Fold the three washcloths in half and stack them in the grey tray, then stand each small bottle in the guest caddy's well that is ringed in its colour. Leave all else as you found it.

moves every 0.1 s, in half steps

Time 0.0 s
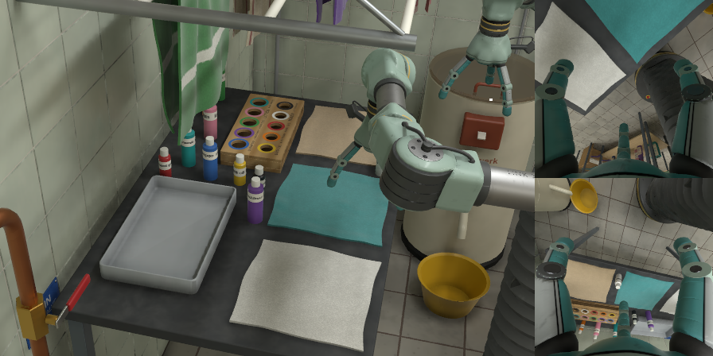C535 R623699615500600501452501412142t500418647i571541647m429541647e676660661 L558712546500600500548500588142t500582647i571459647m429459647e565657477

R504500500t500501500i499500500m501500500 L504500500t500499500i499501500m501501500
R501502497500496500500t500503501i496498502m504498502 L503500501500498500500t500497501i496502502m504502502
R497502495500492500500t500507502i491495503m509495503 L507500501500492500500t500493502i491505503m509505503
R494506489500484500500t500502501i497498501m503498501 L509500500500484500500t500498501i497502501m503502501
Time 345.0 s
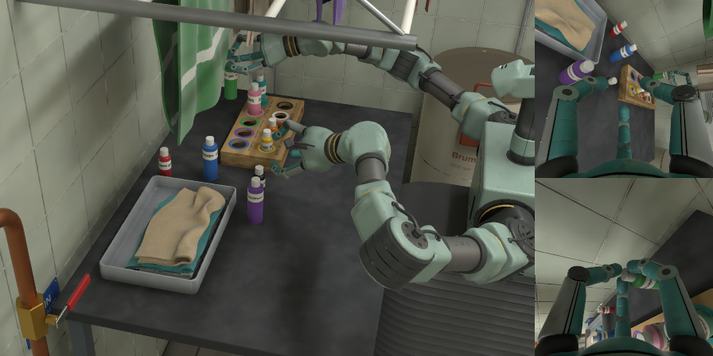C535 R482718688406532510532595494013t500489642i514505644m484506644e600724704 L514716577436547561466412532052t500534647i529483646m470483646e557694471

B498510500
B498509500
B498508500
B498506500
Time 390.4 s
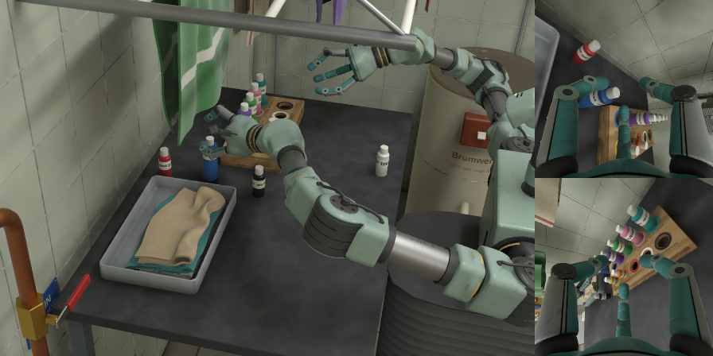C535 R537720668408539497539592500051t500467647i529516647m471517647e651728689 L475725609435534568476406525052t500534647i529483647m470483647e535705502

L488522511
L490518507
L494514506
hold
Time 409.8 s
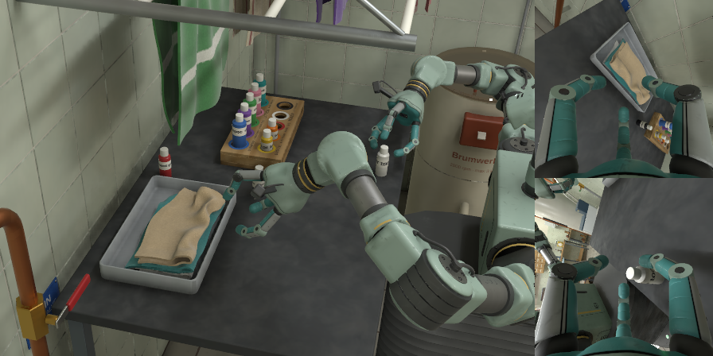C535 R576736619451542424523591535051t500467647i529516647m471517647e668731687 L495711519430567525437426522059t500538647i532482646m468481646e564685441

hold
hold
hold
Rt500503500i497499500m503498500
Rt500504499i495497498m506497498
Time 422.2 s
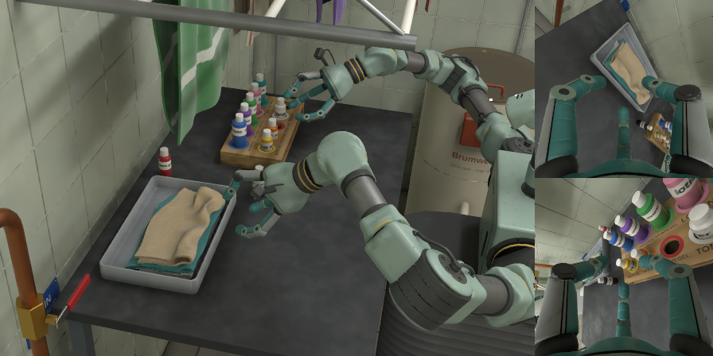C535 R522725641414545475543589512049t500467646i529517647m472516647e630725687 L494711519430567525437426522059t500538647i532482646m468481646e564685441

R491502407
R486502407499492503500
R482502408499492503500
R476502410499492503500
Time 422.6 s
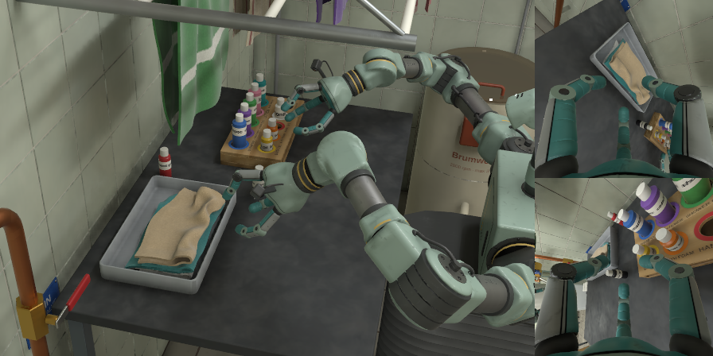C535 R520726627414543471541590514051t500467646i529517647m471517647e622723685 L494711519430567525437426522059t500538647i532482646m468481646e564685442

R471504413497492504500
R468504412499492503500
R467506413499494503500
R465508414499494503500
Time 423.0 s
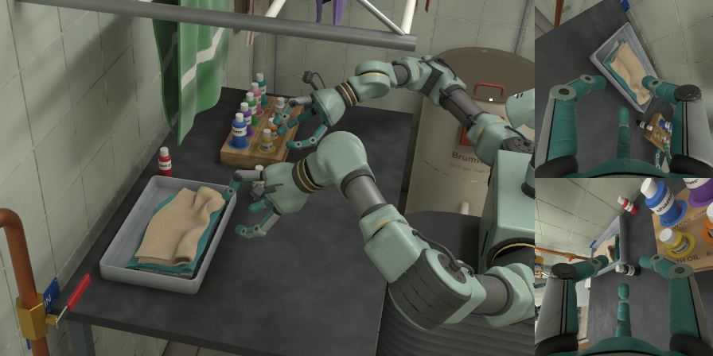C535 R515727613415542468539591515051t500467646i529517647m471517647e611723681 L494711519430567525436426522059t500538647i532482646m468481646e564685442

R466510421499496503500
R467508427499496503500e434500463
R474506439499496503500e450498470
R481504456
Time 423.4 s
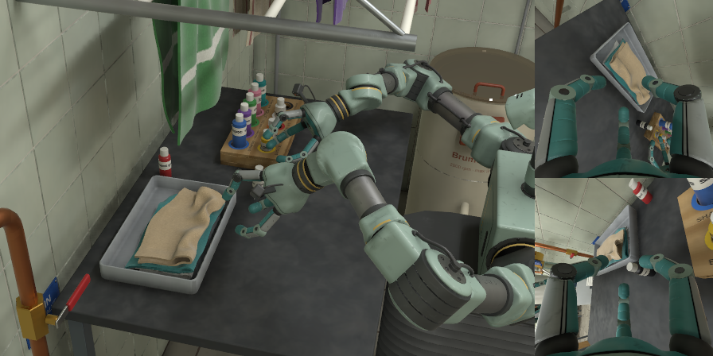C535 R509728601416541465538591515051t500467646i529517647m471517647e600723675 L494711519430567525437426522059t500538647i532482646m468481646e564685441

R490502473
hold
hold
R501498497
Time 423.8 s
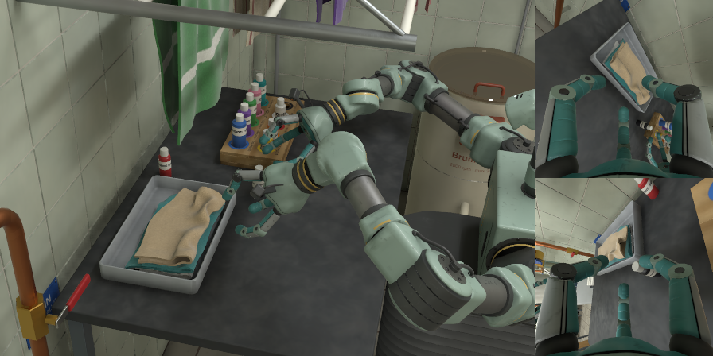C535 R508729597416540465537592515051t500467646i529517647m471517647e598722673 L494711519430567525437426521059t500538647i532482646m468481646e564685441

hold
hold
R499500498
R496504497
R490510494
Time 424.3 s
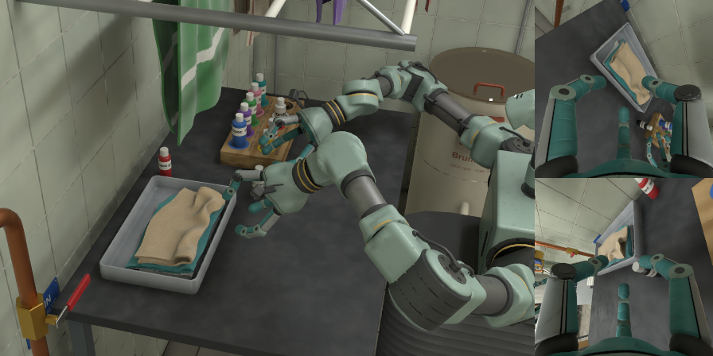C535 R507729597416540465537592515051t500467646i529517647m471517647e597723673 L494711519430567525437426521059t500538647i532482646m468481646e564685441

R486518492
R481524490
R481528490
R481528490
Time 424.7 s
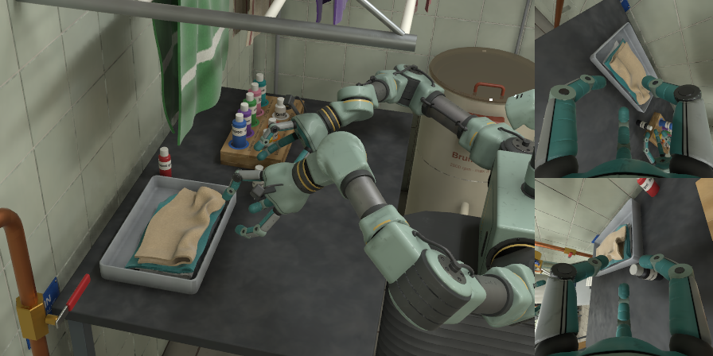C535 R505733596416540465537592515051t500467646i529517647m471517647e595725672 L494711519430567525437426522059t500538647i532482646m468481646e564685441

R484528491
R487522493502500499500
R491516496
R496508497
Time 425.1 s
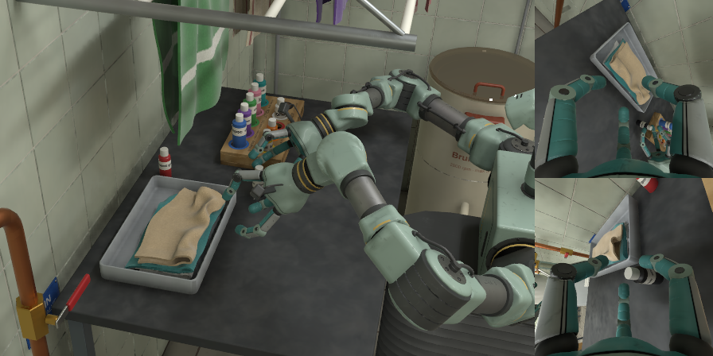C535 R502737595416541465538591516051t500467646i529517647m471517647e593727670 L494711519430567525436426522059t500538647i532482646m468481646e564685441

hold
hold
hold
R503498501t500503500i497498500m503498500
Rt500503499i495497498m505497498
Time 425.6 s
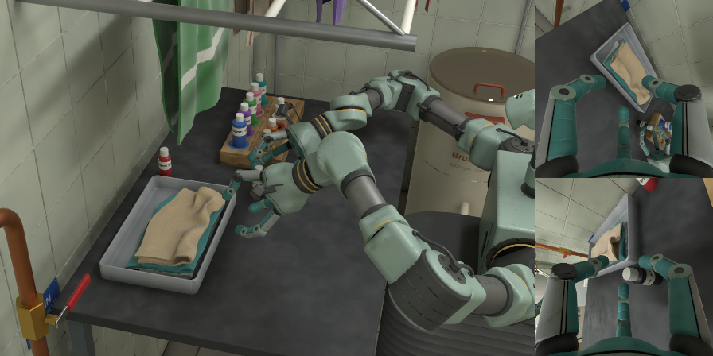C535 R502738594416541465538591516048t500468646i527516647m472516647e592728670 L494711519430567525437426521059t500538647i532482646m468481646e564685441

Rt500503500i497498500m503498500
Rt500504500i496497500m504497500
R503498501
Rt500501500i499499500m501499500
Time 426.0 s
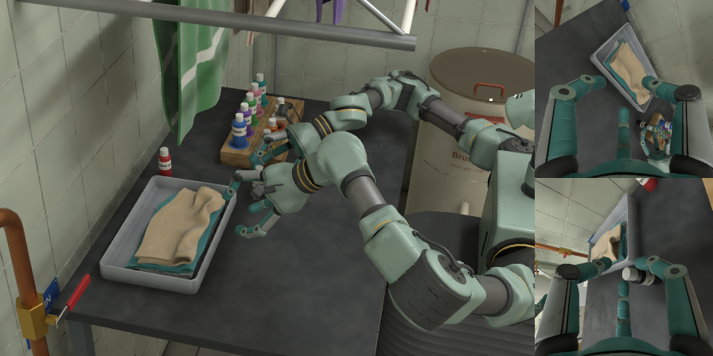C535 R502738595416541465538591516038t500472646i523513647m477513647e593728670 L494711519430567525437426521059t500538647i532482646m468481646e564685441

Rt500504499i494497498m506497498
Rt500502500i497499500m503499500
Rt500504500i498499500m503499500
Rt500500501
Rt500504499i494497498m505497498
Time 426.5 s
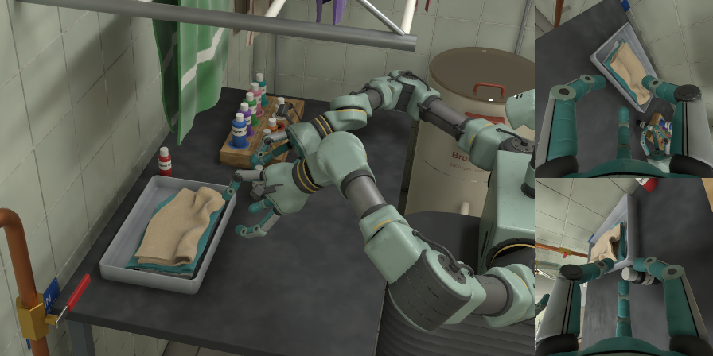C535 R502738595416541465538591516031t500475646i520512646m480512646e593728670 L494711519430567525437426521059t500538647i532482646m468481646e564685441

Rt500501500i499499500m501499500
Rt500504498i495497498m505497498
Rt500500501i500500501m499500500
Rt500503500i496498499m504498499
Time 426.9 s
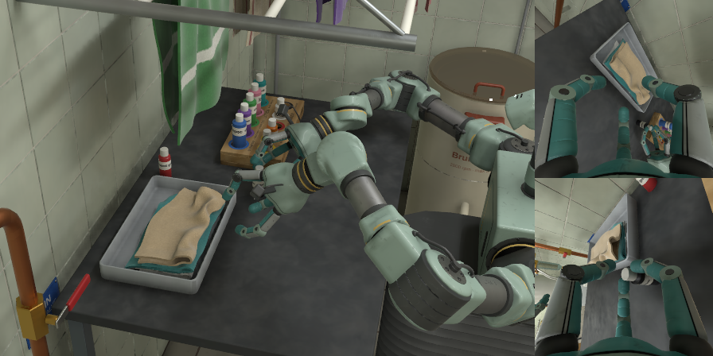C535 R502738595416541465538591516025t500478646i517510646m483510645e593728670 L494711519430567525437426521059t500538647i532482646m468481646e564685441

Rt500506498i492496497m507496497
Rt500508497i490494495m510494496
Rt500504498i493496497m507496497
Rt500503499i491497496m509497497
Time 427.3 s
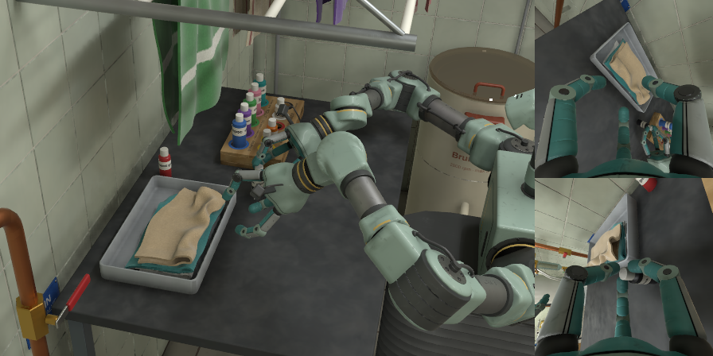C535 R502738595416541465538591516016t500485643i515506645m485506644e593728670 L494711519430567525437426521059t500538647i532482646m468481646e564685441

Rt500502499i491497496m509498496
Rm509497496
Ri490497496
hold
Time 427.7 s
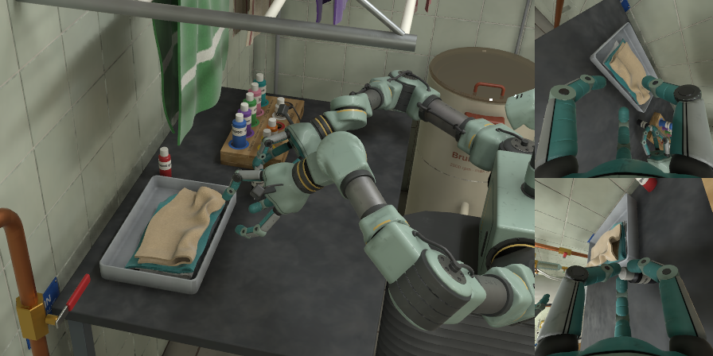C535 R502738595416541465538591516014t500487643i515505644m485505644e593728670 L494711519430567525437426521059t500538647i532482646m468481646e564685441

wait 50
R501496502
R501488502499500498500
R502480504498500496500
R505466509499502494500
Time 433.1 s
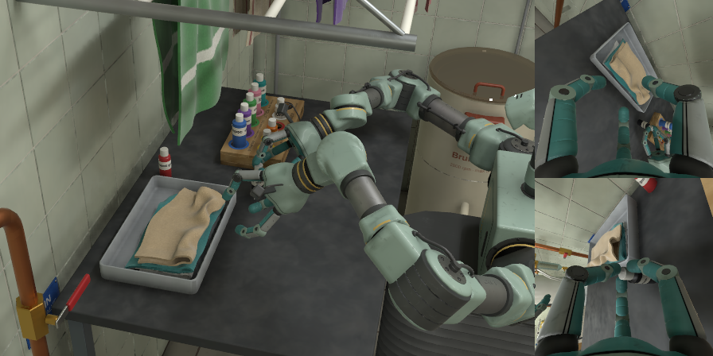C535 R502737595416542465538591516014t500487643i515505644m485505644e593727670 L494711519430567525437426521059t500538647i532482646m468481646e564685441

R513460516499502494500
R528454530499502494500
R542458543
R552462554499502498500
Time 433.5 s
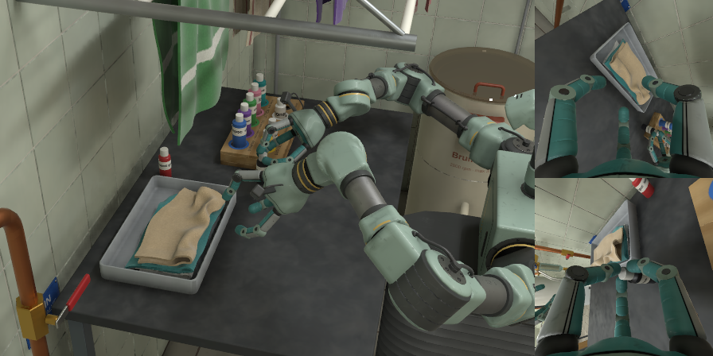C535 R505731599417544465542590515014t500487643i515505644m485505644e596723672 L494711519430567525437426521059t500538647i532482646m468481646e564685441

R557470558500502500500
R555476564e568492538
R549484569500504500500
R543488575
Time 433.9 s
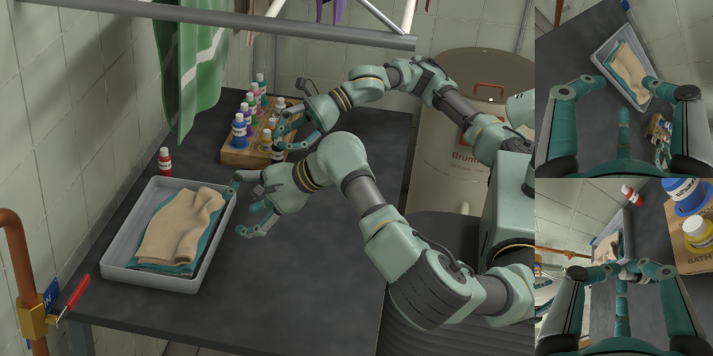C535 R513727609417544467542590514014t500487643i515505644m485505644e607722679 L494711519430567525437426521059t500538647i532482646m468481646e564685441

R539492577500504500500
R536492578500504500500
R532494580500504500500
R529494582500506500500
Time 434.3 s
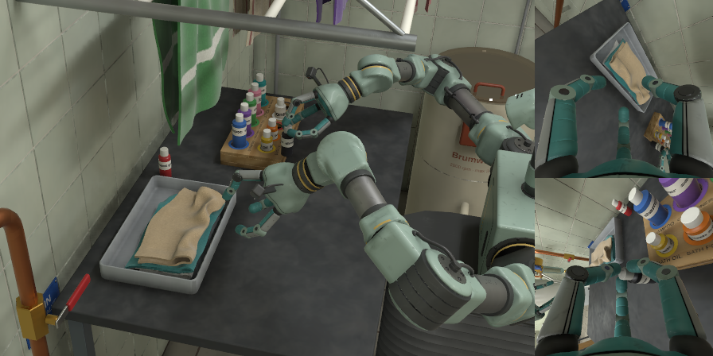C535 R519726621416544468542590513014t500487643i515505644m485505644e618723684 L494711519430567525437426522059t500538647i532482646m468481646e564685441

R527496583
R527496583500506500500
R527498583500506500500
R526496581500506500500
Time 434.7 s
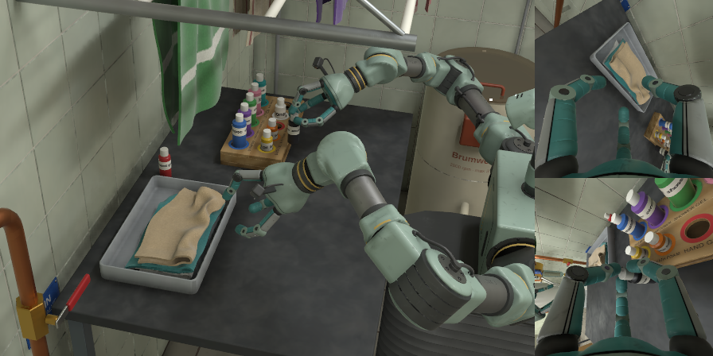C535 R523726635415544471543590512014t500487643i515505644m485505644e628725687 L494711519430567525437426522059t500538647i532482646m468481646e564685441

R524496582500506500500
R522496583500506500500
R519498585500506500500
R516498584500506500500e541502505
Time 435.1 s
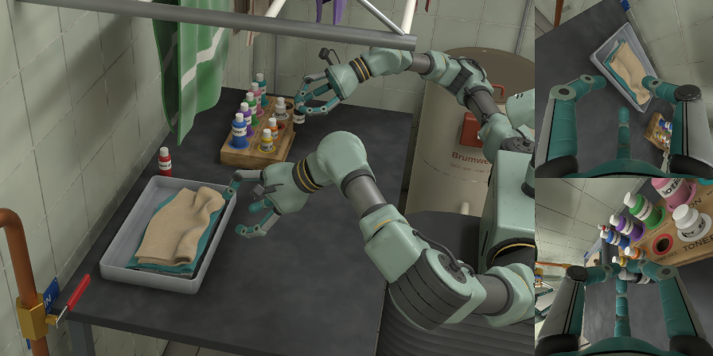C535 R526726648414544474543590510014t500487642i515505644m485505644e637727688 L494711519430567525437426522059t500538647i532482646m468481646e564685442

R513498584500506500500
R509498584500506500500
R506496586502506499500
R500498584502506499500
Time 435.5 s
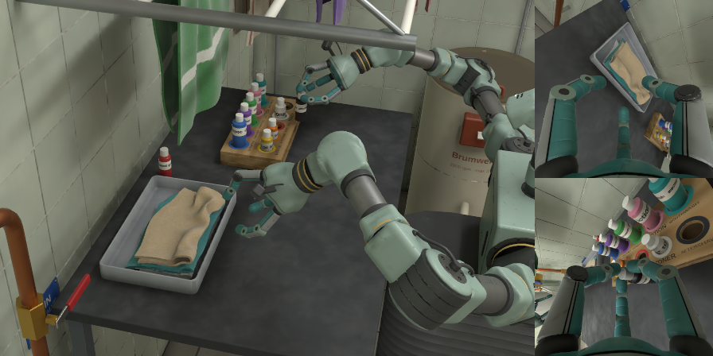C535 R528726662414544476543590509014t500487642i515505644m485505644e642727689 L494711519430567525437426522059t500538647i532482646m468481646e564685442

R494498585500506500500
R483500582500506500500
R473500576501506502500
R464502563501506502500
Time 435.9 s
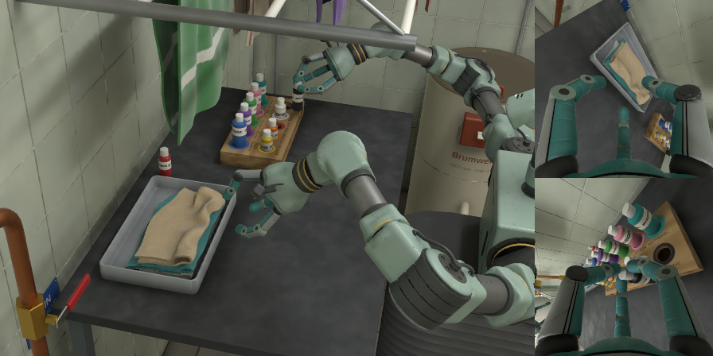C535 R526727674413545479544590508014t500487642i515505644m485505644e641728689 L494711519430567525437426522059t500538647i532482646m468481646e564685442

R461502550
R464502535500504500500
R472500524
hold
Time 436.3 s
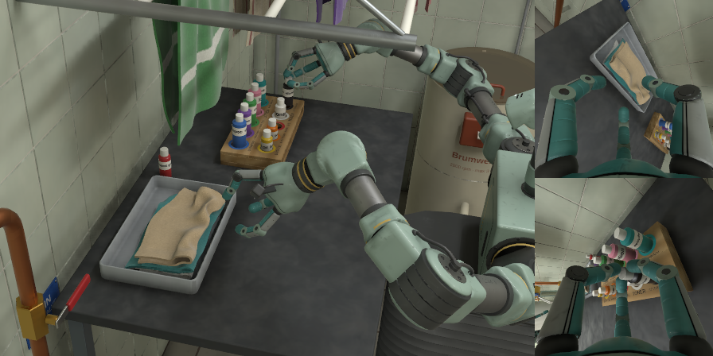C535 R519728683412544481544590507014t500487642i515505644m485505644e636728688 L494711519430567525437426522059t500538647i532482646m468481646e564685442

R491498505
hold
hold
hold
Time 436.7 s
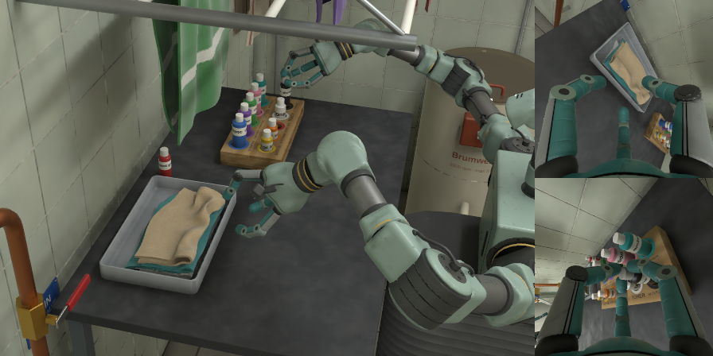C535 R518728683412544481544590507014t500487643i515505644m485505644e635728688 L494711519430567525437426522059t500538647i532482646m468481646e564685442

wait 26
R503498496
R503500494503500501500
R502504492
R502504492504500500500
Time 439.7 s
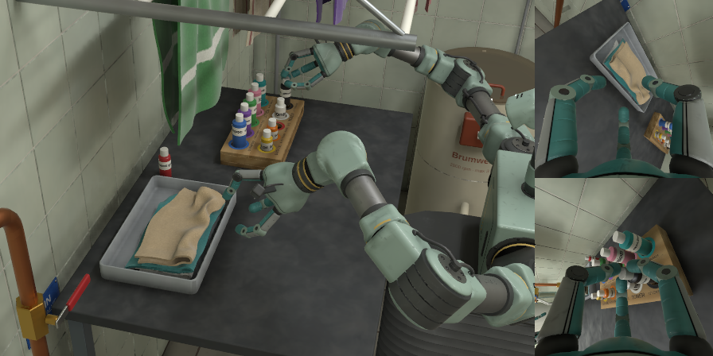C535 R518728683412544482544590508014t500487642i515505644m485505644e635728688 L494711519430567525437426522059t500538647i532482646m468481646e564685442

R502504495
R502504495504500500500
R502506495
R502508495
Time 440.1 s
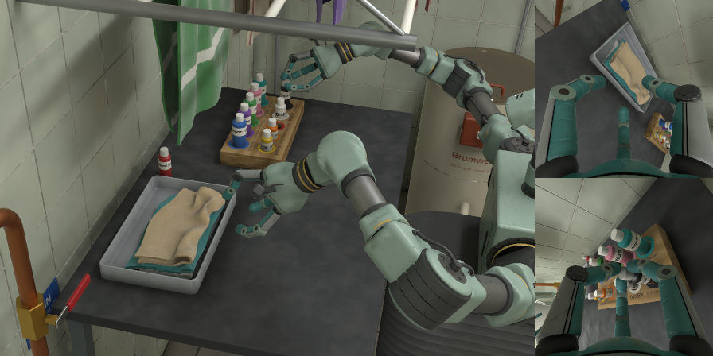C535 R518730682412545482544589509014t500487643i515505644m485505644e635728688 L494711519430567525437426522059t500538647i532482646m468481646e564685442

R501510497
R502510499
R502510499
R502510499
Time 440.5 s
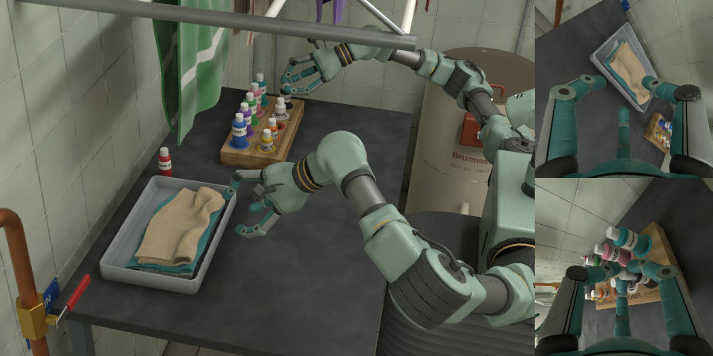C535 R518732682412545483544589509014t500487642i515505644m485505644e636729688 L494711519430567525437426522059t500538647i532482646m468481646e564685442

R502510499
R502510499
R501510497
R501510497
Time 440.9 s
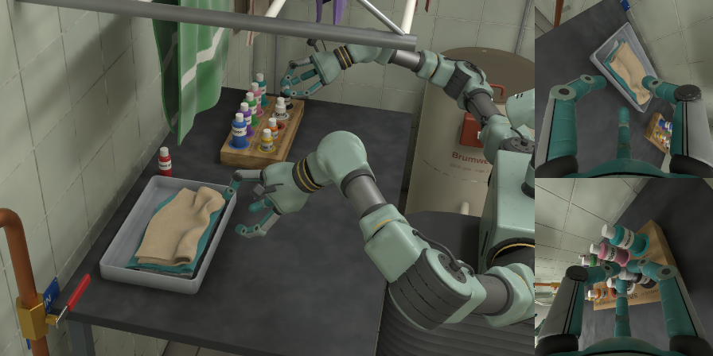C535 R518734682412545483544589509014t500487642i515505644m485505644e636730689 L494711519430567525437426522059t500538647i532482646m468481646e564685442

R501510497
R502508499
R502506499
R502504499
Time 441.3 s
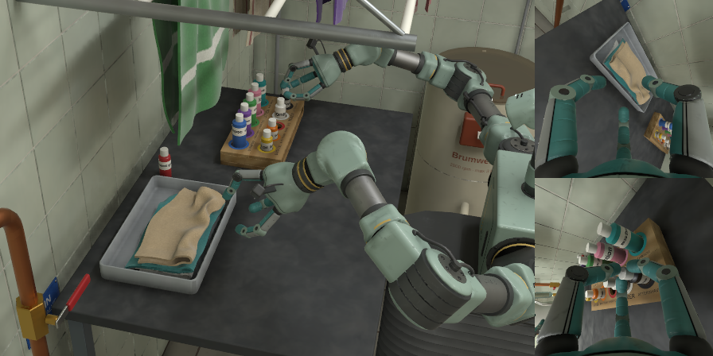C535 R518736682412545482544589509014t500487642i515505644m485505644e637730689 L494711519430567525437426522059t500538647i532482646m468481646e564685442

R501502497
hold
hold
Ri491499496
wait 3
R502496499i492499497m509500497
R502492499t500499501i493500497m508499497
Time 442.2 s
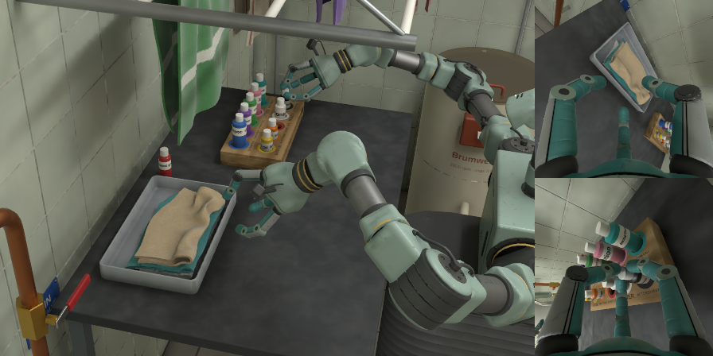C535 R518736682412545482544589509014t500487643i515504644m485504644e637731689 L494711519430567525437426522059t500538647i532482646m468481646e564685442

R502490499t500497502i496501499m504501499
R501488497t500492503i502505501m498505501
R501488497t500487503i508509502m492508502
R503486496t500492502i506507502m494507502
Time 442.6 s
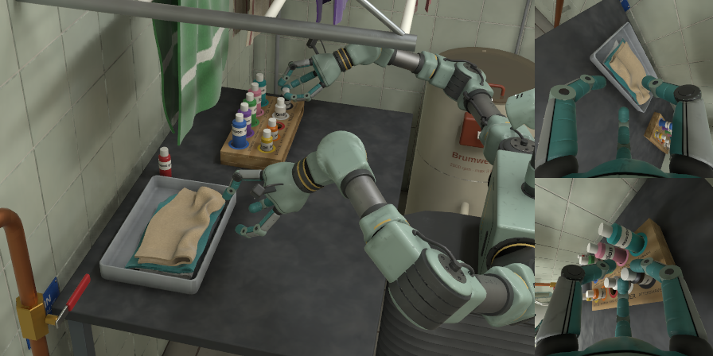C535 R518735682412545482544589509029t500476646i519511646m480510646e637730689 L494711519430567525437426522059t500538647i532482646m468481646e564685442

R504486498t500492501i509506501m492507501
R506484499i505503501m496504501
R509484500i503502500
R512482501m499500500
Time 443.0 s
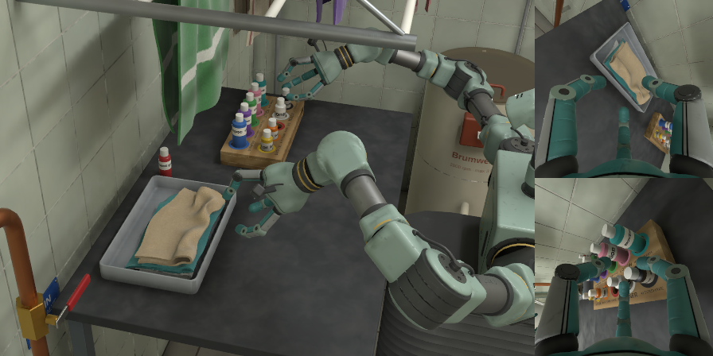C535 R519733682412545482544589509042t500471647i525515647m475515647e637730689 L494711519430567525437426522059t500538647i532482646m468481646e564685442

R514478501
R516474500
R516474500
R513476500
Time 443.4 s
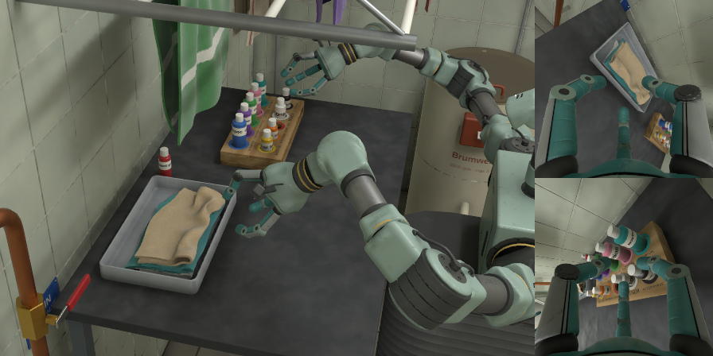C535 R521730683412545483544589509042t500471647i525515647m475514647e638729689 L494711519430567525437426522059t500538647i532482646m468481646e564685442

R509484500
R506490499
hold
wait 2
R503492489
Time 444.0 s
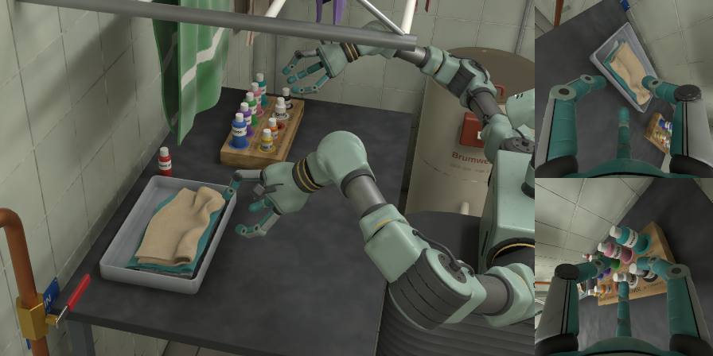C535 R522729683412545482544589509042t500471647i525515647m475514647e639729689 L494711519430567525437426522059t500538647i532482646m468481646e564685442

R505486477t500499500i501500500m499501500
R508478457
R512472439t500498500i502501500m498501500
R512468421e499482498
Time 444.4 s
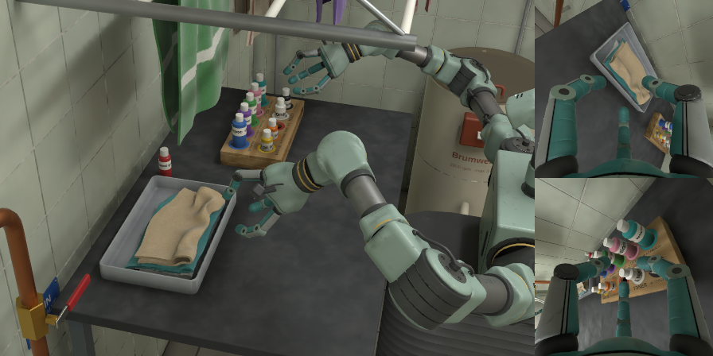C535 R523727678412545483544589509044t500470647i526515647m474515647e639728689 L494711519430567525437426522059t500538647i532482646m468481646e564685442

R508468409498502501500t500498500i502501500m498501500
R500472404
R493478399
R486482398500502500500t500499500
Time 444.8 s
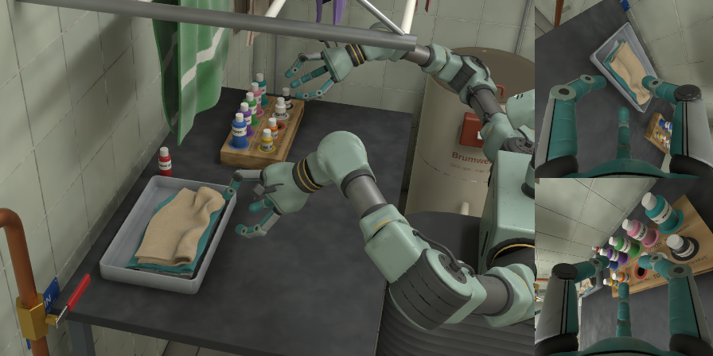C535 R523722664412544483544590508048t500468647i528516647m472516647e637725688 L494711519430567525437426522059t500538647i532482646m468481646e564685442

R481484399t500499500i501501500m499501500
R478486400501504502500
R474488402t500499500i501501500
R472490402
